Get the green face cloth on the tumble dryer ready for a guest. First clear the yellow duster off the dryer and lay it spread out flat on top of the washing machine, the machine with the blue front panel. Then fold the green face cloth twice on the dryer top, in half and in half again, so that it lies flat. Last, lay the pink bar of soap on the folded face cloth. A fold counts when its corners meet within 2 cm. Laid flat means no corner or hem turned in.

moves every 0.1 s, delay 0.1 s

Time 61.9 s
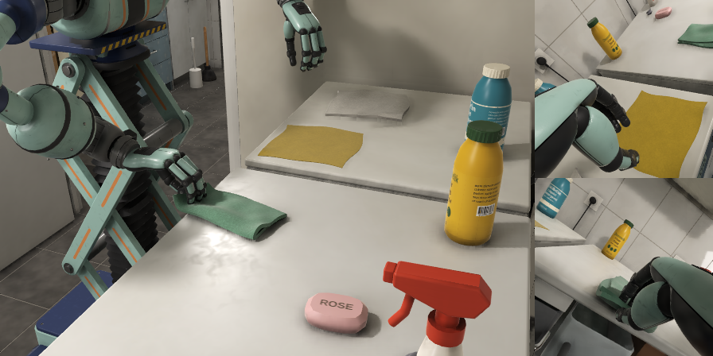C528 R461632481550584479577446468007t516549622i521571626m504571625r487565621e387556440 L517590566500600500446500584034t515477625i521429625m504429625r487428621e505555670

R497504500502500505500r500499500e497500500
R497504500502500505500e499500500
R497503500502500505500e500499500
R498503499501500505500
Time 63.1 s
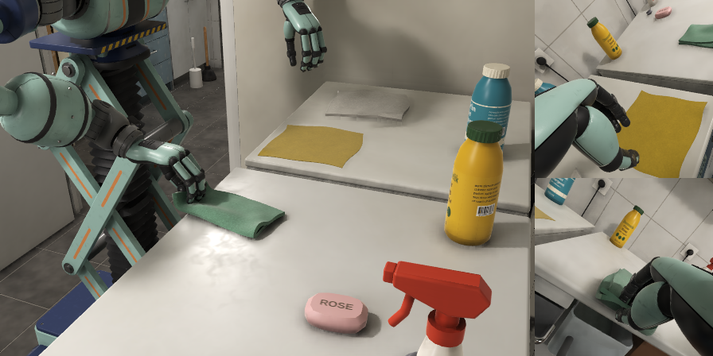C528 R460631481538591485584459465006t516549623i521569625m504571625r487564621e377555440 L517590566500600500446500584034t515477625i521429625m504429625r487428621e505555670

R502494497503502507500
R505489495504503510500r500499500e504494499
R508484494505503512500r500501500e504493499
R509482495506504513500
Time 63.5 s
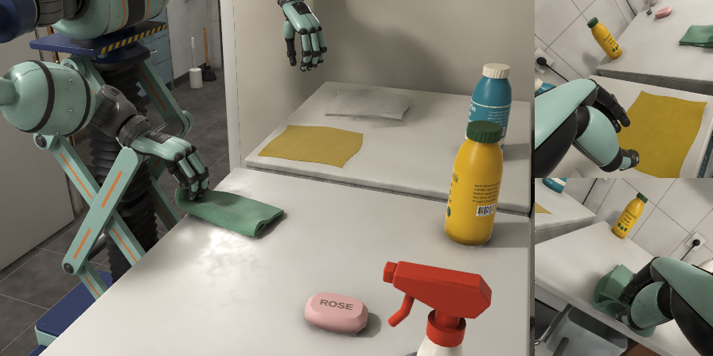C528 R462627479526596488587471460004t516549623i521567625m504570625r487563622e375553440 L517590566500600500446500584034t515477625i521429625m504429625r487428621e505555670

R510480495507504514500
R511479493507505514500r500499500
R513478492506506513500
R516475489506508511500
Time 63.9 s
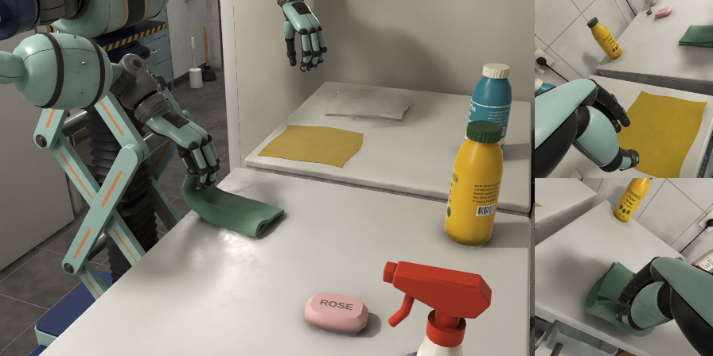C528 R466619477506600497588493452004t516549622i521567625m504569625r487563622e378548440 L517590566500600500446500584034t515477625i521429625m504429625r487428621e505555670

R519472487505509509500r500501500
R521475485505509508500
R522481485505509507500
R520488487504507505500r500499500e531489502
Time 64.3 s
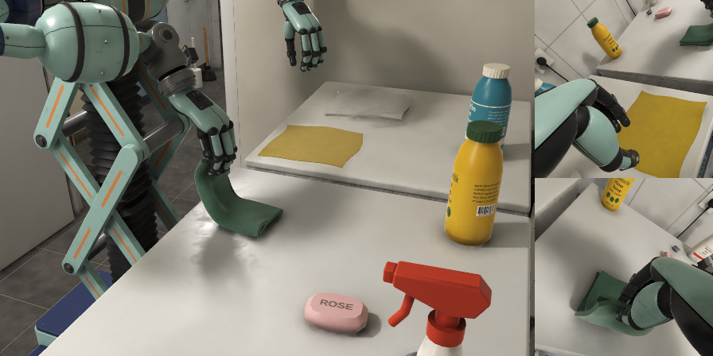C528 R475608471493600505581509442004t516549623i521567625m504569625r487564622e386542439 L517590566500600500446500584034t515477625i521429625m504429625r487428621e505555670

R514494490502505503500
R507497494
R501499498500501501500
Rr500501500
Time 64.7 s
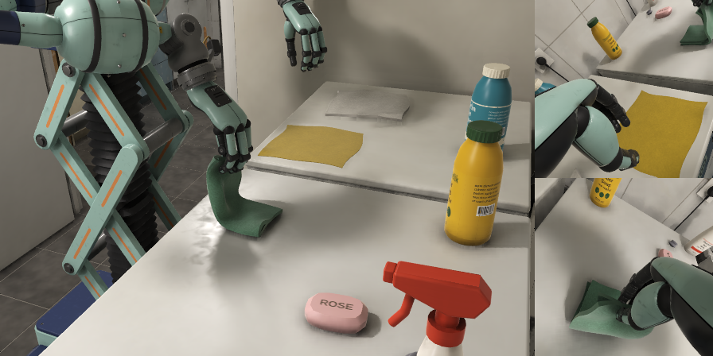C528 R481606468490599509576514437004t516549623i521567625m504569624r487563622e392539440 L517590566500600500446500584034t515477625i521429625m504429625r487428621e505555670

hold
R500500500
R506503499502501502500r500499500
R513507496504501504500
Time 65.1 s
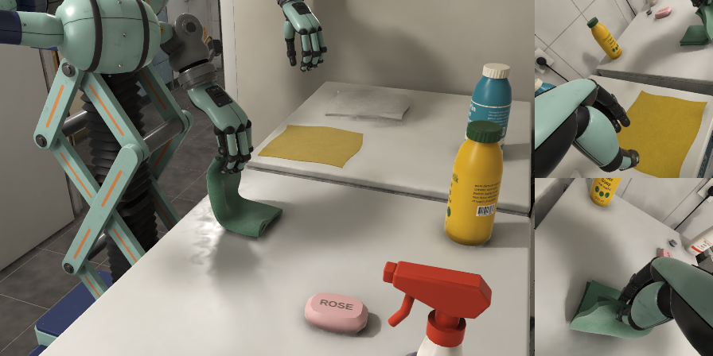C528 R481606467489599509576514437004t516549623i521567625m504569624r487564622e393539440 L517590566500600500446500584034t515477625i521429625m504429625r487428621e505555670

R520512494506502506500
R523515493507503508500r500501500
R521517494507502508500
R516519496507500508500
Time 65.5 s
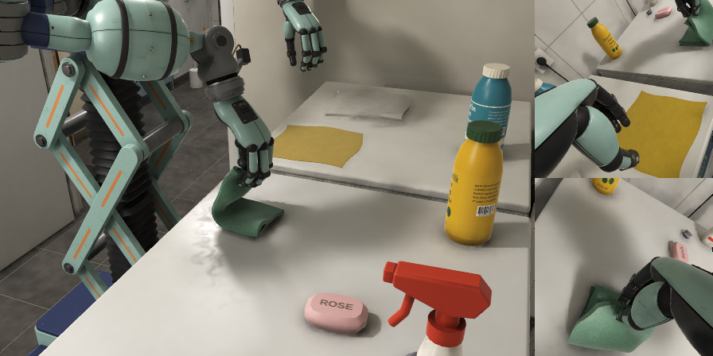C528 R490612465479596519572528436004t516549623i521567625m504569624r487563622e403539441 L517590566500600500446500584034t515477625i521429625m504429625r487428621e505555670

R509518497506500506500r500499500
R505517498504500505500e525508508
R502516499503500504500e522507507
R501515500503500503500r500501500e519507506
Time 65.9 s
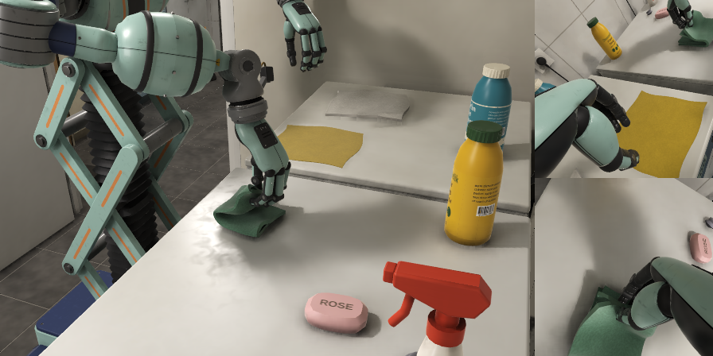C528 R494620464470592526569540439004t516549623i521567625m504569624r487563622e411542444 L517590566500600500446500584034t515477625i521429625m504429625r487428621e505555670

R500509500e513506505
hold
Rr500499500
hold
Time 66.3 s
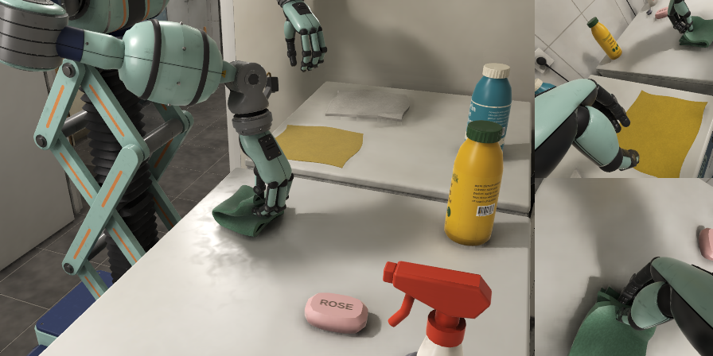C528 R495623464468591528568543440004t516549623i521567625m504569624r487564622e414543444 L517590566500600500446500584034t515477625i521429625m504429625r487428621e505555670

R498499501
Rr500501500
hold
R500499499500503500500
R501499497500505500500r500499500
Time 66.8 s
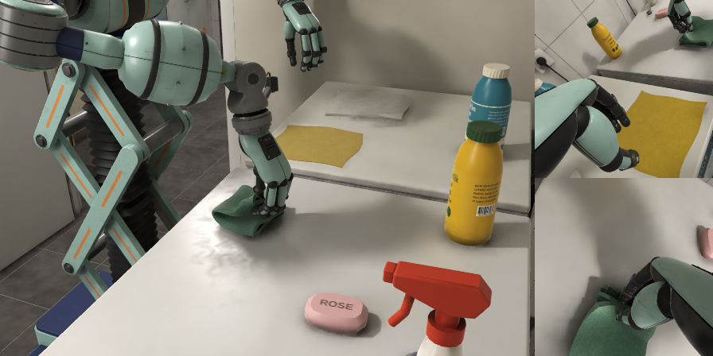C528 R494623464468591528568542440004t516549623i521567625m504569624r487564622e414543444 L517590566500600500446500584034t515477625i521429625m504429625r487428621e505555670

R502499496500506500500
R502499497500505500500
R500499499500503500500
R499499500r500501500
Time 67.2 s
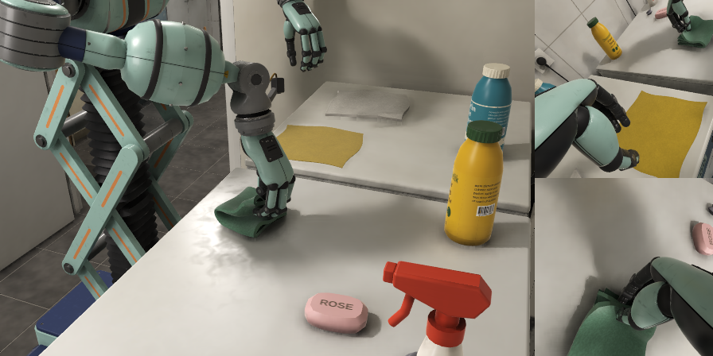C528 R496623462471590531563543435004t516549623i521567625m504569624r487563622e415543445 L517590566500600500446500584034t515477625i521429625m504429625r487428621e505555670

hold
hold
hold
R498493500r500499499
R498486500
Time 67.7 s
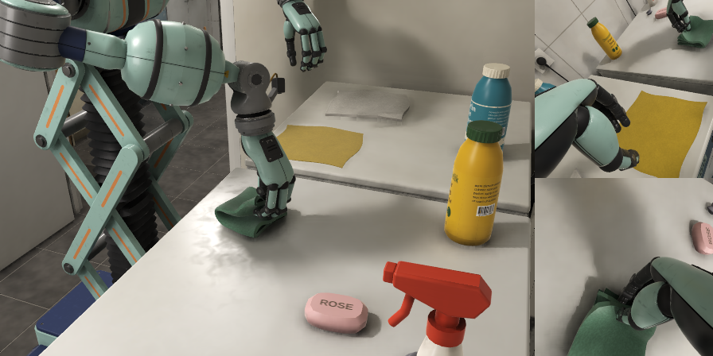C528 R496623462471590531562543434004t516549623i521567625m504569624r487564622e415543445 L517590566500600500446500584034t515477625i521429625m504429625r487428621e505555670

R500484498
R501487497r500499500
R502498496
R503509497
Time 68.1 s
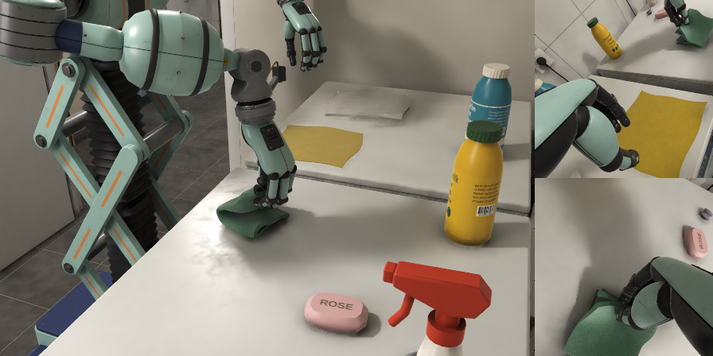C528 R497617461471591531562542434004t516549623i521567625m504569624r487563621e414541444 L517590566500600500446500584034t515477625i521429625m504429625r487428621e505555670

R501514499
R499513500
R498507500r500501500
hold
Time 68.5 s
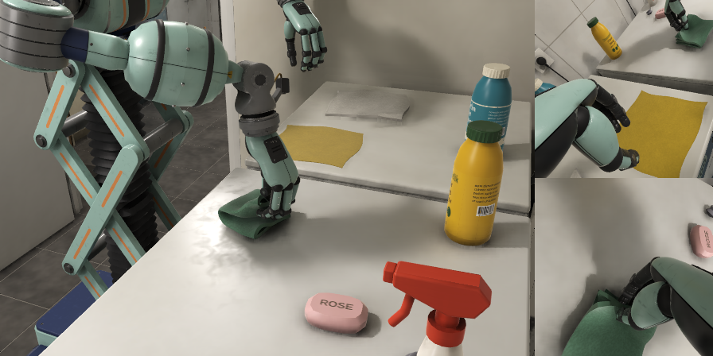C528 R498623460470590531562543434004t516549623i521567625m504569624r487562621e415544445 L517590566500600500446500584034t515477625i521429625m504429625r487428621e505555670

hold
Rr500499500
Rt501510495i499492498r500499500
Rt500496500i500501500m500505501r500508502
Rt499468504i500518502m500518502r500524502
Rt500452502i500529500m500526501r500530501
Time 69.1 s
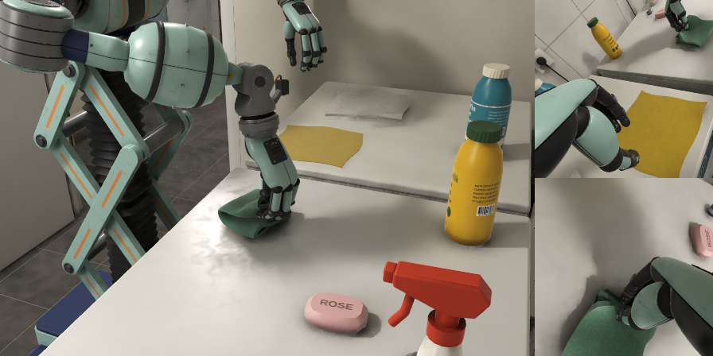C528 R498623460471590531562543434005t515548623i521567625m504569624r487564621e415544445 L517590566500600500446500584034t515477625i521429625m504429625r487428621e505555670

Rt500454501i500527500m500522500
Rt500472498i500515498m500513499r500515498
hold
hold
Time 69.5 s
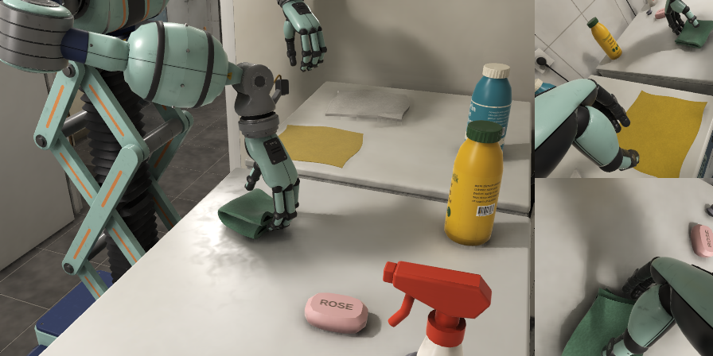C528 R498623460471591531562543434081t515500625i521596626m504595626r487594622e415544445 L517590566500600500446500584034t515477625i521429625m504429625r487428621e505555670

hold
hold
R499499500
R503498497
R507497494
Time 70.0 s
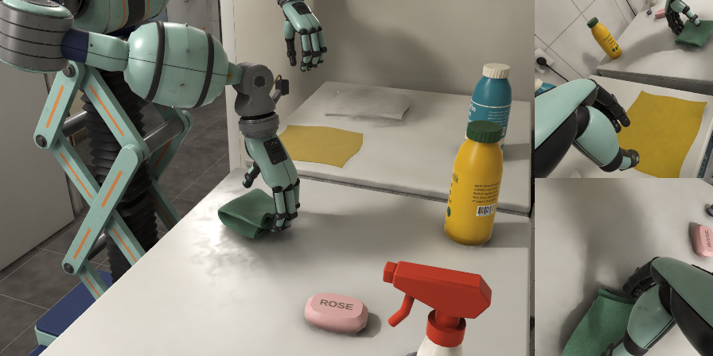C528 R498623460471591531562543434086t515496624i521597625m504597625r487598621e415544445 L517590566500600500446500584034t515477625i521429625m504429625r487428621e505555670

R509496492
R510495491
R509490492
R507485493e517497507
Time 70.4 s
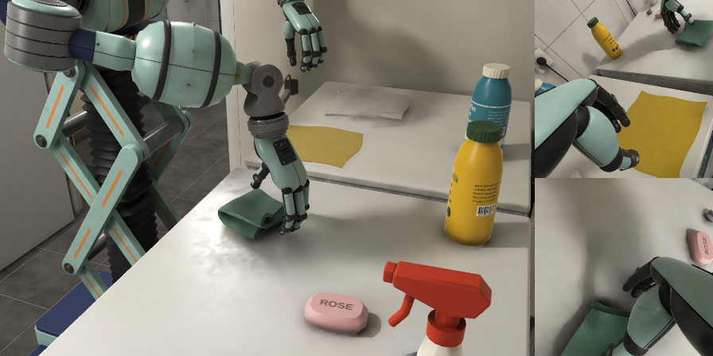C528 R502622456471590531562543435086t515496624i521597625m504597625r487598621e419544446 L517590566500600500446500584034t515477625i521429625m504429625r487428621e505555670

R505478495499500499500e516492507
R503474496498499498500
R501474498494497494500
R499477500491496491500
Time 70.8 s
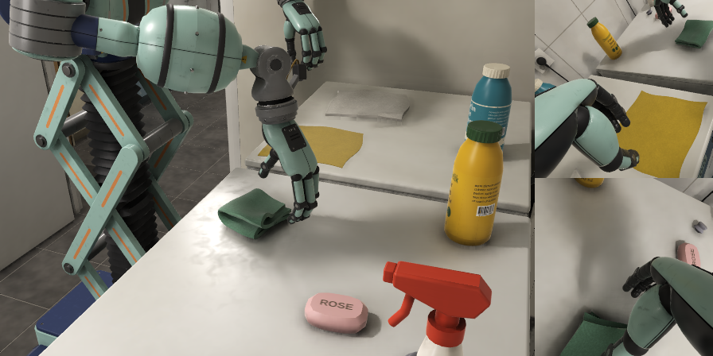C528 R505614453472591530563541434086t515496624i521597625m504597625r487598621e419540447 L517590566500600500446500584034t515477625i521429625m504429625r487428621e505555670

R497478502489495489500
R496480503490495489500
R497484502492496492500
R498489502495497494500
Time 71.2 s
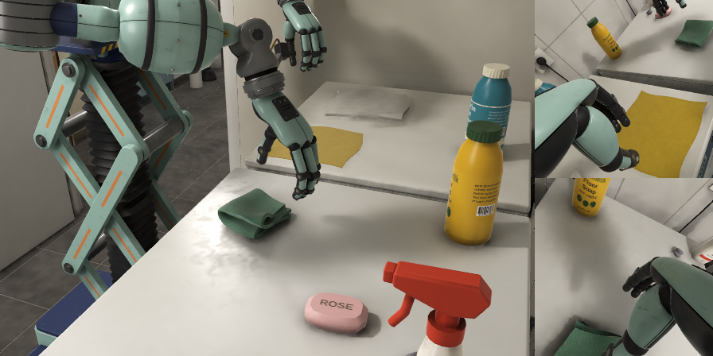C528 R505605453485598514573521435086t515496624i521597625m504597625r487598621e412536444 L517590566500600500446500584034t515477625i521429625m504429625r487428621e505555670

R498494502497498497500
R498497501
hold
hold
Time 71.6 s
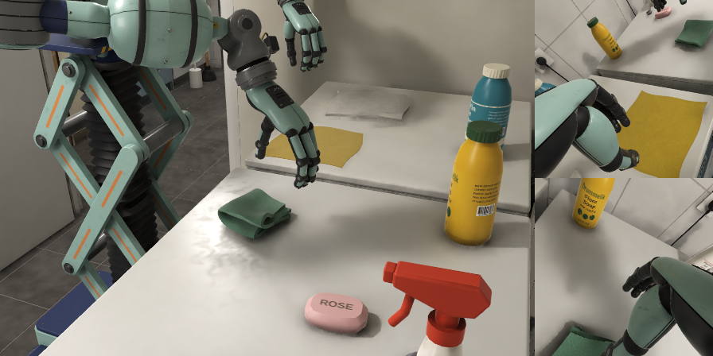C528 R505602453489599509575514436086t515496624i521597625m504597625r487598621e410536443 L517590566500600500446500584034t515477625i521429625m504429625r487428621e505555670

R499500496500503499500t500499500i500501500m500502500r500501500
R501502490500507498500t500496500i500504500m500504500r500504500
R502503483499512496500
R503504479499515495500
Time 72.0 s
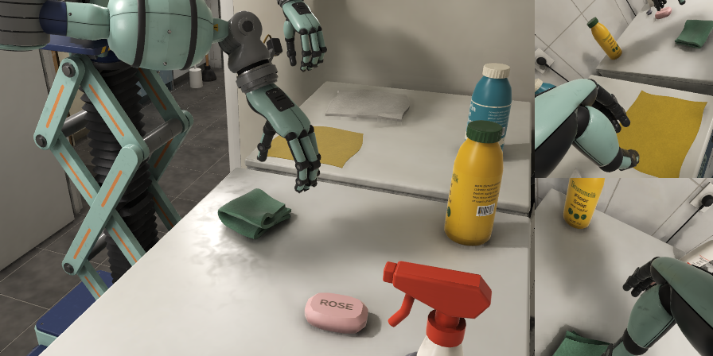C528 R506602450492599509571512431091t515494624i521600625m504599625r487600621e410536443 L517590566500600500446500584034t515477625i521429625m504429625r487428621e505555670

R503505477499517494500e513503504
R503505476499517494500
R503503475499517494500
R503505476499517495500
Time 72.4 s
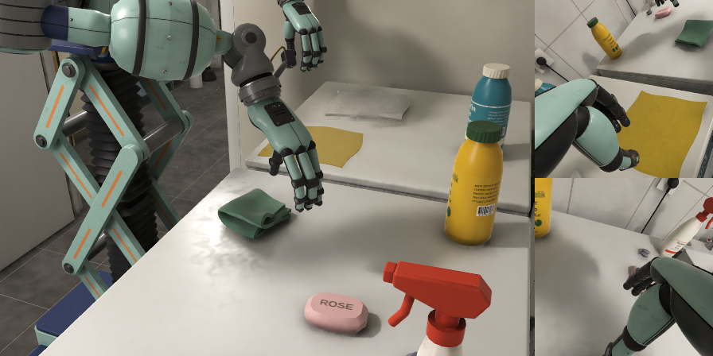C528 R509605440503600509552506415094t515492624i521601625m504601625r487602621e411537444 L517590566500600500446500584034t515477625i521429625m504429625r487428621e505555670

R504505476499518494500
R504505476498518494500
R503504477498517494500
R503504476499517494500
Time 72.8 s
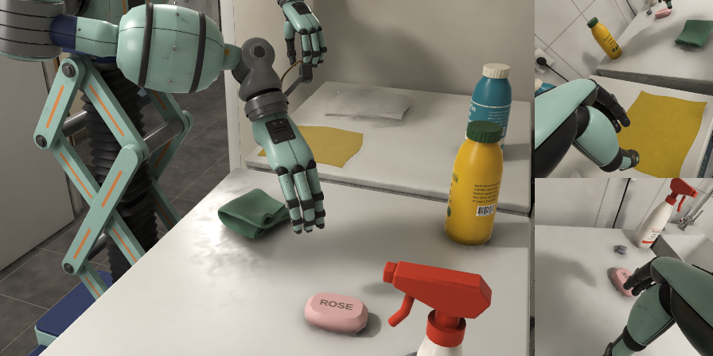C528 R511607429513599505528501404094t515492624i521601625m504601625r487602621e414540444 L517590566500600500446500584034t515477625i521429625m504429625r487428621e505555670

R503505476499517494500
R503505477499518494500
R503505477499518494500e529507511
R504504478498517495500e530507514
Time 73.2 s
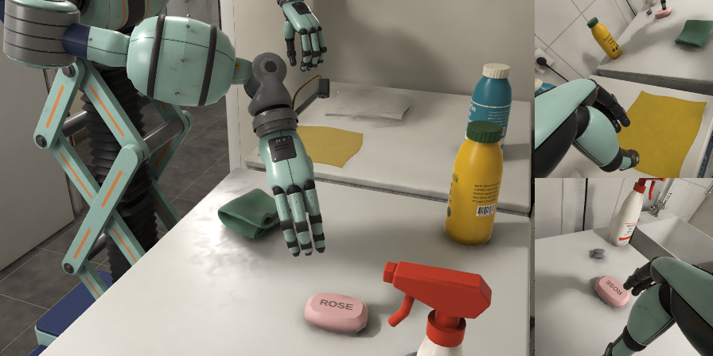C528 R514610418522597500502500400094t515492624i521601625m504601625r487602621e418543446 L517590566500600500446500584034t515477625i521429625m504429625r487428621e505555670

R503503480498517495500
R502505483499517495500
R503509479499512496500
R505514474499506498500
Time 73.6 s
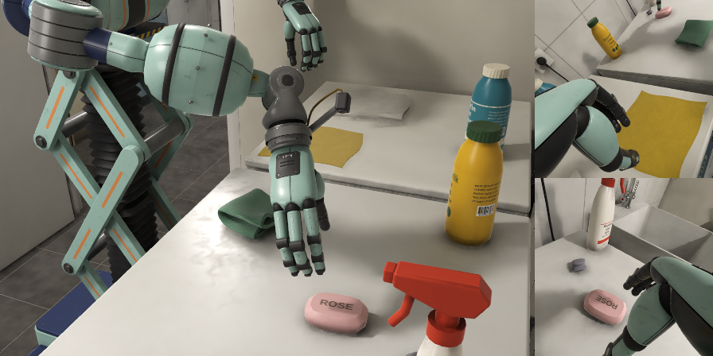C528 R516612408528596492478499403094t515492624i521601625m504601625r487602621e425545449 L517590566500600500446500584034t515477625i521429625m504429625r487428621e505555670

R504515475
R503513482
R500506492
R498500500
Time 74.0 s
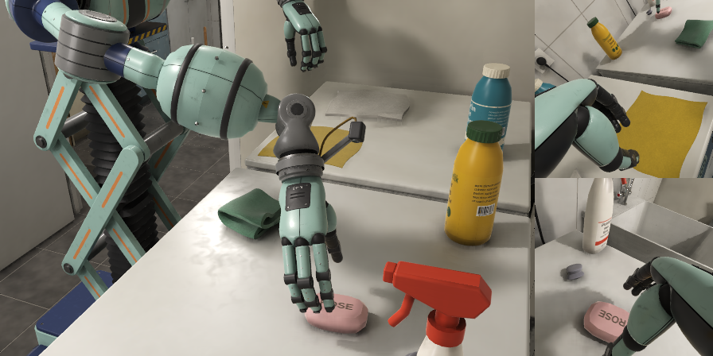C528 R519618398529595491475498403094t515492624i521601625m504601625r487602621e432551454 L517590566500600500446500584034t515477625i521429625m504429625r487428621e505555670

R496498502
hold
hold
hold
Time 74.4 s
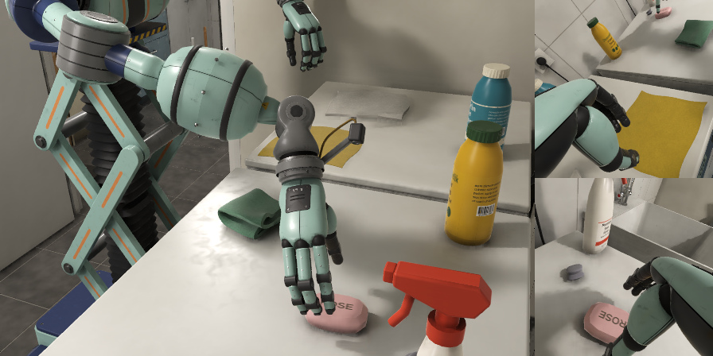C528 R519618398529595491475498403094t515492624i521601625m504601625r487602621e432551454 L517590566500600500446500584034t515477625i521429625m504429625r487428621e505555670

R498498502
R498498502
R498498502
hold
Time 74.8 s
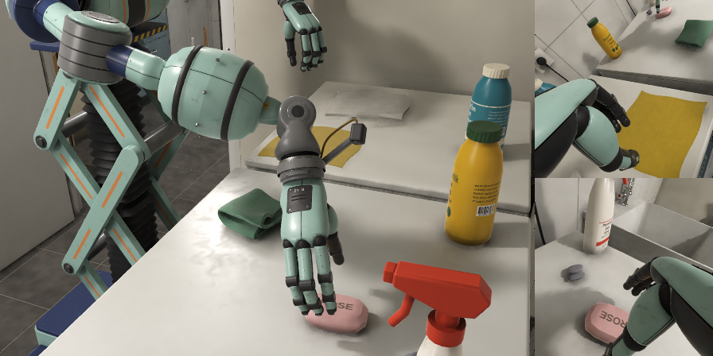C528 R519618398529595491475498403094t515492624i521601625m504601625r487602621e433551454 L517590566500600500446500584034t515477625i521429625m504429625r487428621e505555670

hold
R498505501t500501500i500497500m500498500r500498500
R499511500t500505500i500494500m500495500r500495500
R499516500500501500500i500494500r500495500
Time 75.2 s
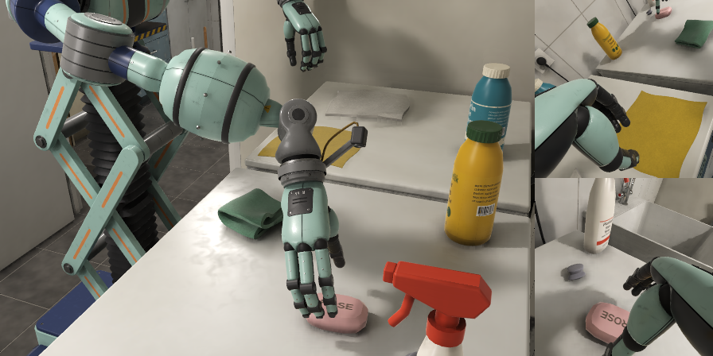C528 R520620398529595491475498403092t515493624i521599625m504600625r487601621e433552455 L517590566500600500446500584034t515477625i521429625m504429625r487428621e505555670

R499517500t500504500i500494500m500495500r500494500
R499515501500501500500t500504500i500494500m500495500r500494500
R497511501t500504500i500494500m500495500r500494500
R496505503500501500500t500504500i500494500m500495500r500494500
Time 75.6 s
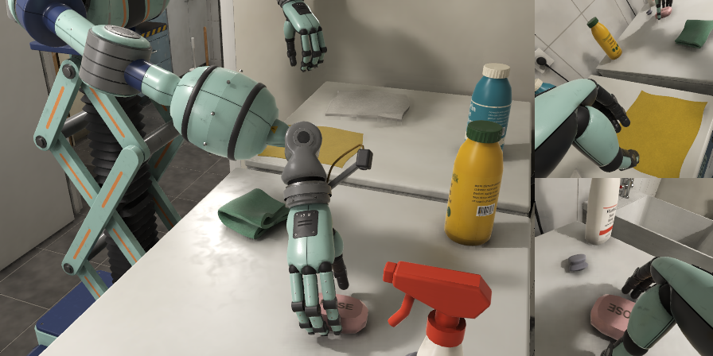C528 R521628396529595491473499404079t515499625i521591625m504593625r487593621e438557459 L517590566500600500446500584034t515477625i521429625m504429625r487428621e505555670

Rt500504500i500494500m500495500r500494500
Rt500504500i500494500m500495500r500494500
Rt500504500i500494500m500495500r500495500
Rt500504500i500494500m500495500r500495500
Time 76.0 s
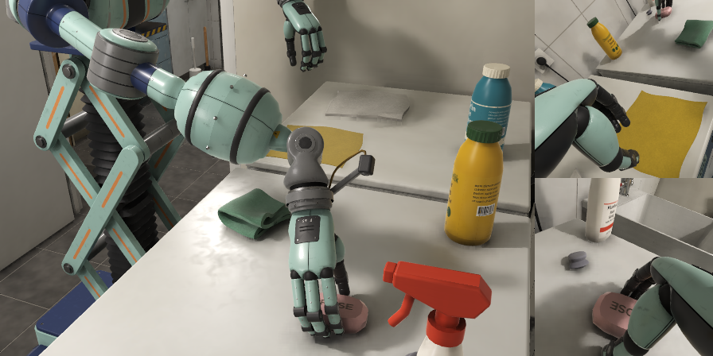C528 R522629396528595490473498404067t515504625i521584625m504587625r487586621e440559461 L517590566500600500446500584034t515477625i521429625m504429625r487428621e505555670

Rt500504500i500495500m500495500r500495500
Rt500504500i500495500m500495500r500495500
Rt500504500i500495500m500495500r500495500
Rt500504500i500495500m500495500r500495500
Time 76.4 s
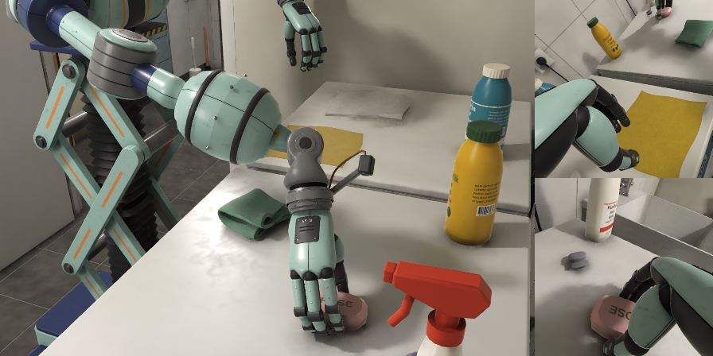C528 R522629396528595490473498404057t515508625i521578625m504581625r488581621e440559461 L517590566500600500446500584034t515477625i521429625m504429625r487428621e505555670

Rt500499500i500501500m500495500r500495500
Ri500501500m500495500r500495500
Rt500504500i500498500m500499500r500495500
Rt500512499i500494499m500499499
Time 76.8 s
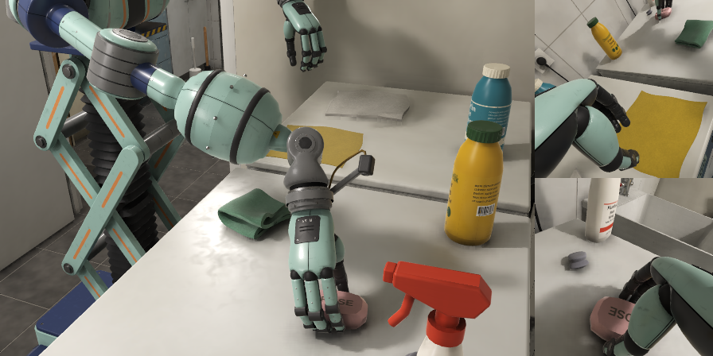C528 R522629396528595490473498404055t515507625i521578625m504576626r488576621e440559461 L517590566500600500446500584034t515477625i521429625m504429625r487428621e505555670

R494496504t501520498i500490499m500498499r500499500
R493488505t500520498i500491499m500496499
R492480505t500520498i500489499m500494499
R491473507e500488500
